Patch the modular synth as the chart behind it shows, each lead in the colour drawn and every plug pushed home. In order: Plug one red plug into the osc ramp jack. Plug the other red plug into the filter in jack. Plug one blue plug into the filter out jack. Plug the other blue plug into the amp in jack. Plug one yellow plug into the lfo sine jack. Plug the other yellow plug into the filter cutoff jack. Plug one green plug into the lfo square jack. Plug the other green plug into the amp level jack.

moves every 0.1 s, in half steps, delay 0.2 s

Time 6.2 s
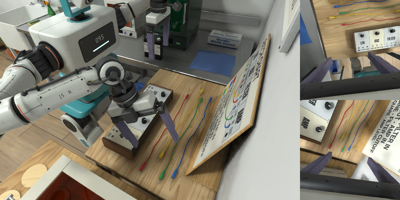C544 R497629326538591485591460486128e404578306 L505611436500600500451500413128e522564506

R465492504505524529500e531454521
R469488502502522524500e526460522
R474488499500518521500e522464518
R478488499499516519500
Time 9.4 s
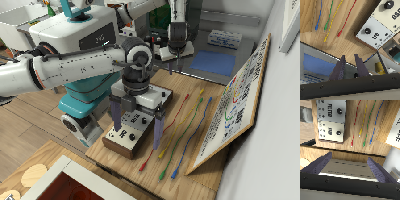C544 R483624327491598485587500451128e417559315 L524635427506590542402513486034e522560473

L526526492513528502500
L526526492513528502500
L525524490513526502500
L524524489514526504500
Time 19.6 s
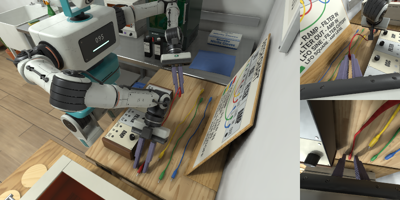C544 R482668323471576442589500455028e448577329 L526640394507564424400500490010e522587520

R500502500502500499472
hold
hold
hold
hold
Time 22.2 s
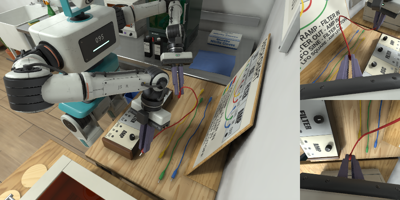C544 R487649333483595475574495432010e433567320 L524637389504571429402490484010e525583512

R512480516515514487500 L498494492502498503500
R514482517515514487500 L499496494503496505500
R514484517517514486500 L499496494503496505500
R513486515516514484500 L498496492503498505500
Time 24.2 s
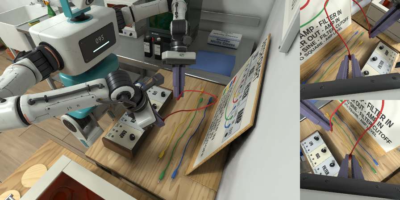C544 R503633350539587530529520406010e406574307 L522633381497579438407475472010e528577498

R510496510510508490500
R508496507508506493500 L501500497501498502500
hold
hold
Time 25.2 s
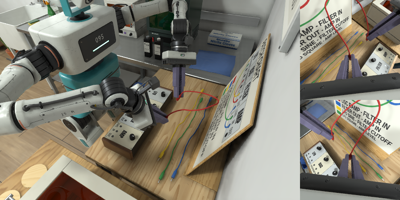C544 R506632353549580535523527406010e402577306 L522632380496580440408473470010e528576495

B453500500
B445500500
B441500499
B441500499
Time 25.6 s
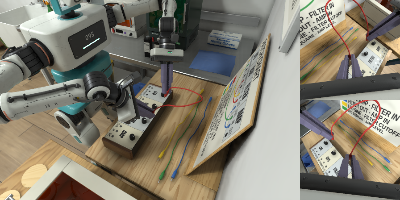C544 R492632361549580534522527406010e390577313 L507632388496580440408473470010e516576502

B446500500
B454500500
B464500500
B478500500
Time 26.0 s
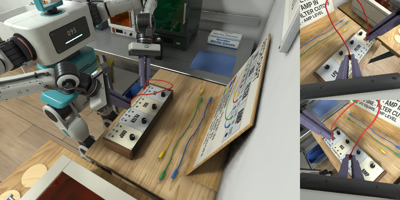C544 R470632373550580534522526406010e367577325 L485632400497580440408474470010e494576514

B492500500
L503502498
hold
hold
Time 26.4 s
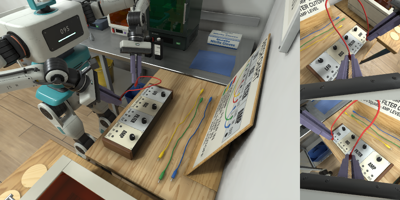C544 R462632377550580534522526406010e358577330 L478632404497580440408473470010e484576520

hold
hold
hold
hold
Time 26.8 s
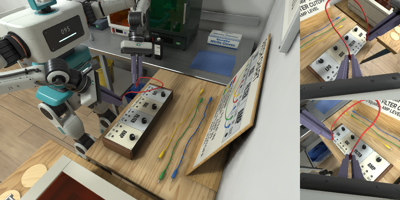C544 R463632377549580534522526406010e358577330 L479632404496580440408473470010e485576519

hold
hold
R502506499498500497500 L501506497498500497500
R504512500496500493500 L500512496496500493500
R507520500493500488500 L501520495494500490500
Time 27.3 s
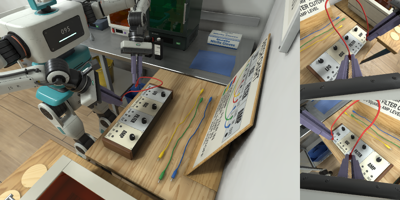C544 R463632377549580534522526406010e358577330 L479632404496580440408473470010e485576519

R508524502492500486500 L504524495492500486500
R511524503491500484500 L503526494493500483500
R509524504491500484500 L502524492493500483500
R508524502491500484500 L502524492492500486500
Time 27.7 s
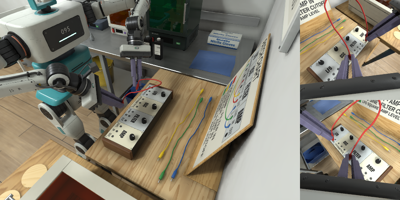C544 R464636377554578531524521405010e357578330 L479635403501578437407478471010e485578520

R506524503493500483500 L502524492492500486500
R509524504493500483500 L503526494491500484500e501514495
R509524504491500484500 L503524494491500484500
R507522505492500486500 L500520493492500486500
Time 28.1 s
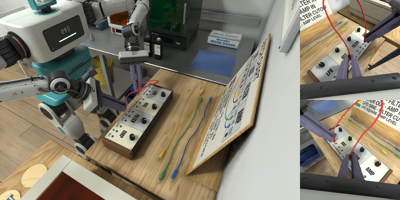C544 R466642377564572526526511404010e355581329 L480641401511573432405488472010e485580520

R506518503493500488500 L501518495493500488500
R505514501494500490500e499510498 L499514494495500491500
R503510501496500493500 L500510496496500493500
R501506502498500497500 L501506497
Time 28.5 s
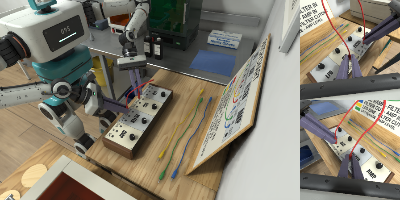C544 R468647378572566522527503404010e355585329 L480646399518567428404497473010e486585519

hold
hold
hold
hold
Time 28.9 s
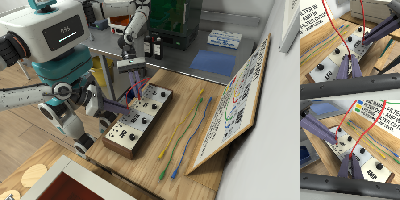C544 R468648379574564521527500404010e355586329 L480647399520565427404500473010e486587519

hold
R501500497 L502500499
hold
hold
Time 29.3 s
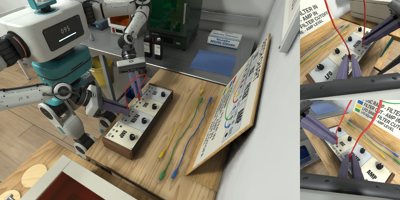C544 R468648379574564521527500404010e355586329 L480647399520565427404500473010e486587519

hold
hold
hold
L501502502
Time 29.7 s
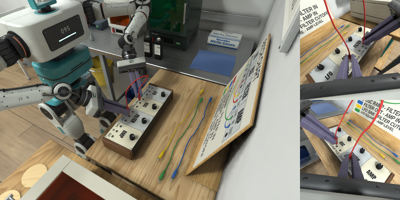C544 R469648378574564521527500404010e355586329 L480647398520565427404500473010e486587519

R502502499 L501504502
L501506502
R500504500 L503506501499500498500
L503506501
R499504498 L501506502
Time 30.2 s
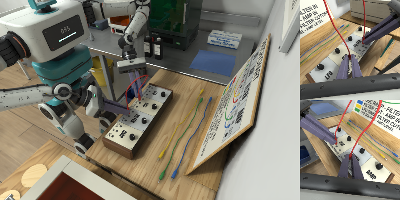C544 R469648378574564521527500404010e355586329 L480648399520565427404500473010e486588519

R500504500
R500506500 L498504501
R500504500 L500506500
hold
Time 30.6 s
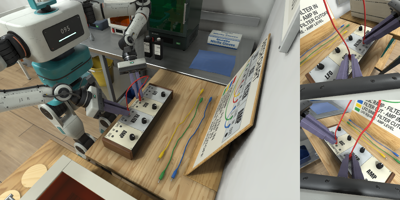C544 R469649378574564521527500404010e355587329 L481649399521565427404500473010e486589519

R501502497 L500506500
hold
hold
hold
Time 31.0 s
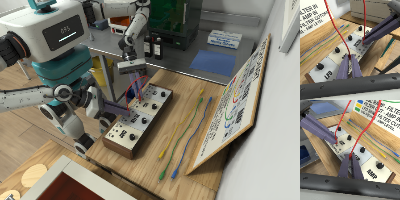C544 R469650378574564521527500404010e355587329 L481649399521564426404500473010e486589519

hold
R501504497 L503504501
R502508499 L503506501
L503508501
R501508497 L503510501
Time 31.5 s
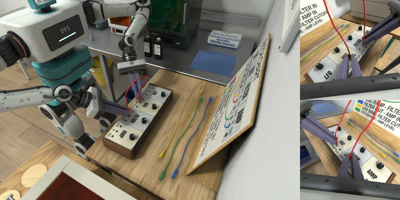C544 R469650378574564521527500404010e355587329 L480650399520564426404500473010e486590519

hold
hold
hold
hold
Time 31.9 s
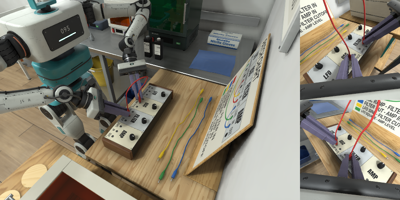C544 R469651378574564521527500404010e355588329 L480651399520564426404500473010e486590519

R501504497
R499508498 L503506501
R499510498 L503510501
R499510498 L504512502
R499512498 L504512502
R499516498 L504514502
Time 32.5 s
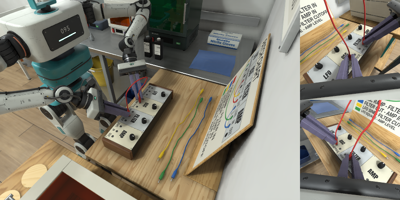C544 R469651378575563521527500404010e355588329 L480651399520564426404500473010e486591519

R499518498 L504516502
R500518500 L504518502
R500518500
R500516500 L504516502
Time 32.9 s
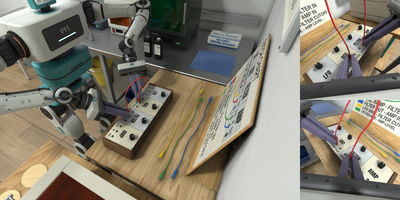C544 R469652378575563521527500404010e355589329 L480651399521564426404500474010e486592519

R500514500
hold
hold
hold
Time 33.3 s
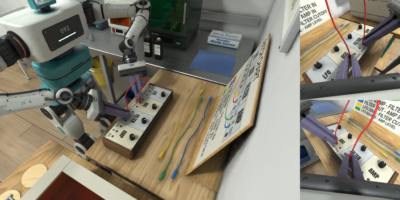C544 R469653378575563521527500404010e355589329 L480652399520564426404500474010e486592519

R499514498 L504514502
hold
R501516497 L504514502
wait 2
R499512498 L504510502
R499510498 L504506502
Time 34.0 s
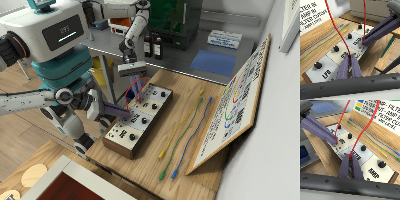C544 R469653378575563521527500404010e355589329 L480652399521563426404500474010e486592519

R499508498 L504504502
R499506498 L503502501
R499502498 L503500501
R499500498 L503498501
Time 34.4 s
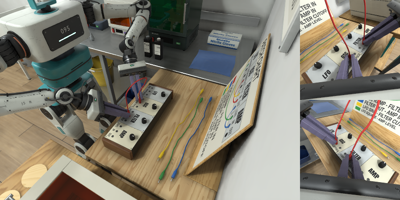C544 R469653378575563521527500404010e355589329 L480652399520564426404500474010e486592519

hold
hold
hold
R499498498
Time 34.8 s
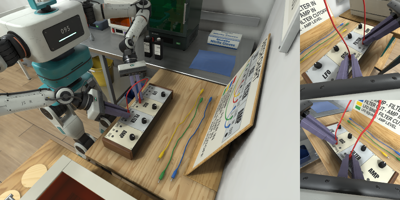C544 R469653378574564521527500404010e356589329 L480652399520565427404500473010e486591519

R499496498 L503496501
hold
R500494500 L502494499
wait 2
R500494500499500498514 L502494499499500498514
hold
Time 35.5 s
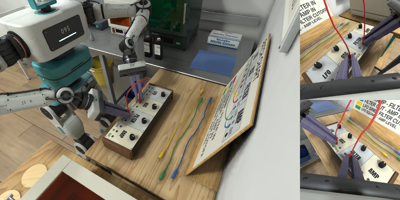C544 R469653378574564521527500404010e356589329 L480652399520565427404500473010e486591519

hold
hold
hold
L498500501
hold
